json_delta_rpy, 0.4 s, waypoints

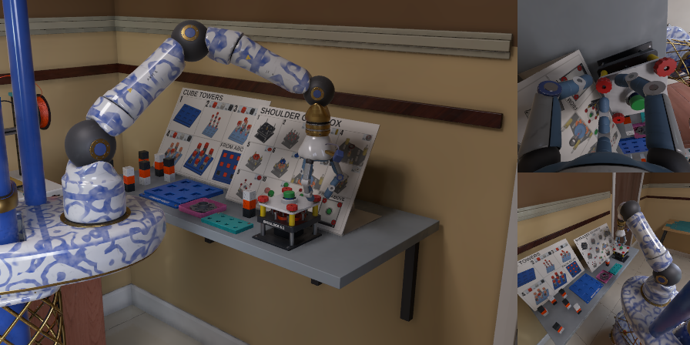R 574 -129 115, 0 0 -100, -89 45 0, 39, tips 0 -27 146, 24 13 146, -24 15 146. Base. Camera -137 -1352 583, 40 87 -28, 91 -41 0

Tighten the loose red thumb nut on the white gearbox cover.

{"arm": {"position": {"x": -17.2, "y": -16.7, "z": 59.7}, "rotation": {"roll": 0.1, "pitch": 0.3, "yaw": 3.1}, "grip": 0.52, "thumb": {"thumb_x": 0.0, "thumb_y": -20.7, "thumb_z": 0.2}, "index": {"index_x": 17.6, "index_y": 11.1, "index_z": 0.1}, "middle": {"middle_x": -17.5, "middle_y": 9.1, "middle_z": 0.1}}}
